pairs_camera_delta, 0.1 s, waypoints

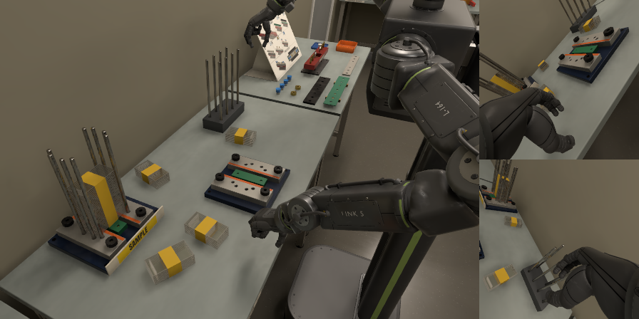R 62 -397 1106, -1 79 61, -100 -1 0, 30, tips 13 18 104, 20 60 106, 5 61 105, -8 34 55, -18 33 50. L 69 186 772, -1 79 61, 76 40 -51, 43, tips 13 -11 104, 20 -67 105, 5 -67 105, -8 -34 55, -18 -33 50. Base. Camera 691, 1 -79 -61

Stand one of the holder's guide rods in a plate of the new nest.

R: position x=-50 y=+14 z=-2 rotation rx=+0.0 ry=-3.7 rz=-2.8 grip=-11 thumb thumb_x=+0 thumb_y=+5 thumb_z=-1 index index_x=+0 index_y=-4 index_z=-1 middle middle_x=+0 middle_y=-3 middle_z=-1 ring ring_x=+0 ring_y=+0 ring_z=+0 little little_x=+0 little_y=+0 little_z=+0 | L: position x=+0 y=+0 z=+0 grip=-1 thumb thumb_x=+0 thumb_y=+0 thumb_z=+0 middle middle_x=+0 middle_y=+0 middle_z=+0 ring ring_x=+0 ring_y=+0 ring_z=-1 little little_x=+0 little_y=+0 little_z=+0 | base forward=+0 left=+0 turn_left=+0.0
